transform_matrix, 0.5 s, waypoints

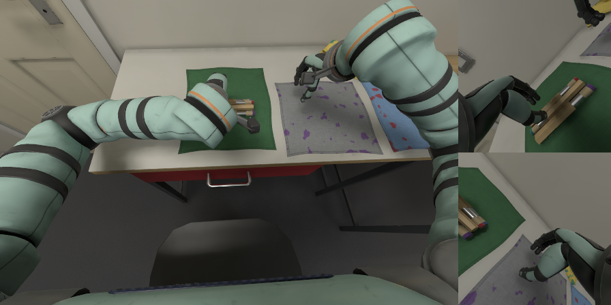R 494 -208 926, 0 0 -100, 100 -1 0, 40, tips 13 13 104, 18 66 105, 4 65 105. L 484 -5 910, 33 -2 -94, -94 5 -33, 22, tips 12 -22 104, 18 -57 105, 4 -57 105. Base. Head -3 52. Camera 190 -6 1243, 41 -3 -91, -6 -100 1
right matrix: 0.007 1.000 0.003 0.494 1.000 -0.007 0.000 -0.208 0.000 0.003 -1.000 0.926; gripper: 0.040; thumb: 0.013 0.013 0.104; index: 0.018 0.066 0.105; middle: 0.004 0.065 0.105
left matrix: -0.058 -0.941 0.334 0.484 -0.998 0.054 -0.021 -0.005 0.002 -0.334 -0.942 0.910; gripper: 0.022; thumb: 0.012 -0.022 0.104; index: 0.018 -0.057 0.105; middle: 0.004 -0.057 0.105
base: 0.000 0.000 0.000
head: -0.058 0.902

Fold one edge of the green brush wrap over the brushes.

right matrix: 0.007 1.000 0.003 0.494 1.000 -0.007 -0.002 -0.207 -0.002 0.003 -1.000 0.927
left matrix: -0.012 -0.999 0.030 0.492 -1.000 0.012 0.002 0.085 -0.002 -0.030 -1.000 0.926; gripper: 0.032; thumb: 0.012 -0.017 0.104; index: 0.018 -0.062 0.105; middle: 0.004 -0.062 0.105
